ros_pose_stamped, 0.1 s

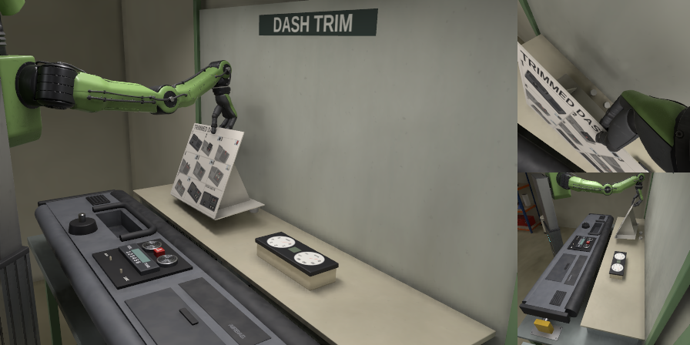R 579 -442 1174, -54 25 -80, 61 -55 -58, 0, tips 16 37 124, 21 50 125, 6 49 123, -12 46 121. Base. Camera -1059 -1000 1505, 94 23 -27, 24 -97 1
pose: {position: {x: 0.5793, y: -0.4424, z: 1.1738}, orientation: {x: -0.856, y: -0.411, z: 0.199, w: 0.241}}
gripper: {position: 0.0000}
thumb: {thumb_x: 0.0163, thumb_y: 0.0374, thumb_z: 0.1236}
index: {index_x: 0.0210, index_y: 0.0501, index_z: 0.1252}
middle: {middle_x: 0.0058, middle_y: 0.0488, middle_z: 0.1234}
ring: {ring_x: -0.0121, ring_y: 0.0460, ring_z: 0.1209}
base: {forward: 0.0000, left: 0.0000, turn_left: 0.000}

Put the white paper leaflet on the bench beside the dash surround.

pose: {position: {x: 0.5784, y: -0.4421, z: 1.1976}, orientation: {x: -0.855, y: -0.411, z: 0.201, w: 0.243}}
thumb: {thumb_x: 0.0197, thumb_y: 0.0718, thumb_z: 0.1048}
index: {index_x: 0.0187, index_y: 0.0284, index_z: 0.1138}
middle: {middle_x: 0.0052, middle_y: 0.0425, middle_z: 0.1200}
ring: {ring_x: -0.0111, ring_y: 0.0416, ring_z: 0.1185}
base: {forward: -0.0004, left: 0.0000, turn_left: 0.000}
